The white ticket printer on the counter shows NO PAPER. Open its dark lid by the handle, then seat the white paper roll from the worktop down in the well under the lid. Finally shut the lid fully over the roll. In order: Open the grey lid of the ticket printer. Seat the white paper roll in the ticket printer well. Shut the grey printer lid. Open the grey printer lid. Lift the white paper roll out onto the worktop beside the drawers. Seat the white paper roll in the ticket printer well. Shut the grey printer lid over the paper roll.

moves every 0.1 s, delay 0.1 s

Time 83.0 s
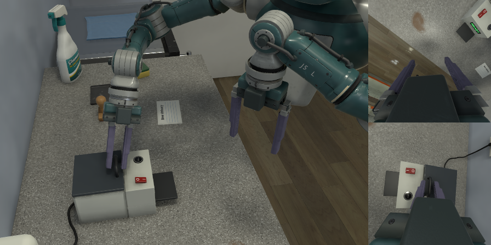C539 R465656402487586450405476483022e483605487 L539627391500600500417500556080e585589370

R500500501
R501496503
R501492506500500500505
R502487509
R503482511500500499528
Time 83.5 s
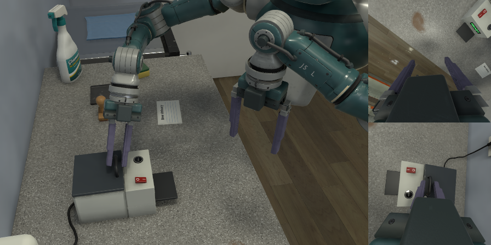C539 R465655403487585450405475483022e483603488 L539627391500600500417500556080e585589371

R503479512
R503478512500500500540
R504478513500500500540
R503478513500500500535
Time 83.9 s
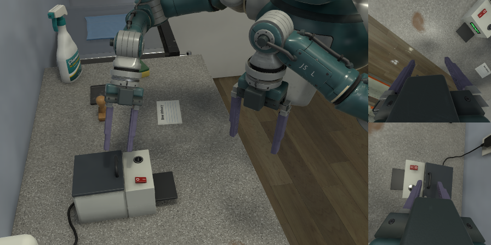C539 R466646408487585450404476483045e482597493 L539627391500600500417500556080e585589370

R502478513
R503478513
R503479513
R503481511
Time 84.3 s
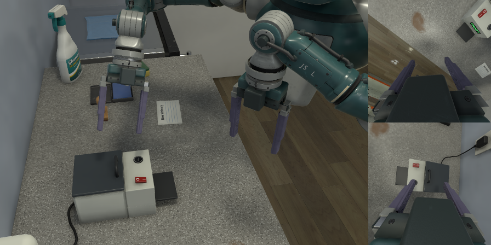C539 R467637414487585450404475484080e482589499 L539627391500600500417500556080e585589370

R502485508
R502488506
R501494504
hold
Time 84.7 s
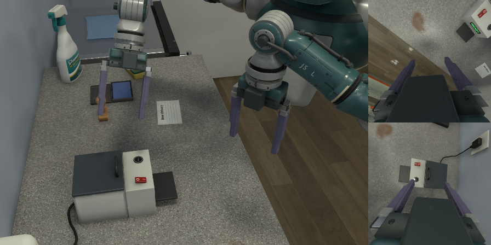C539 R468630418487585450404475484080e484581503 L539627391500600500417500556080e585589370

hold
hold
hold
hold
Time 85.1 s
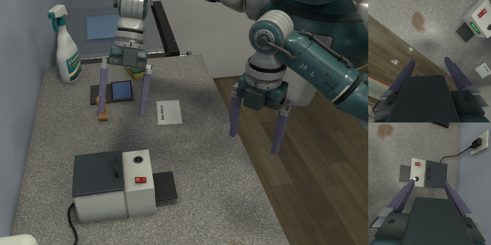C539 R468630418487585450404476483080e484581503 L539627391500600500417500556080e585589371

hold
hold
hold
hold
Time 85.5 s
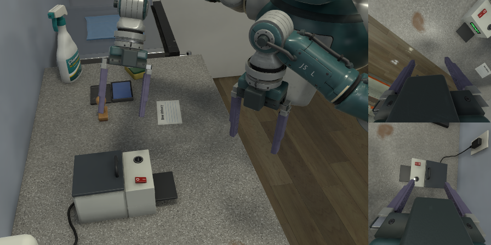C539 R468630418487585450404476483080e484581503 L539627391500600500417500556080e585589371

done
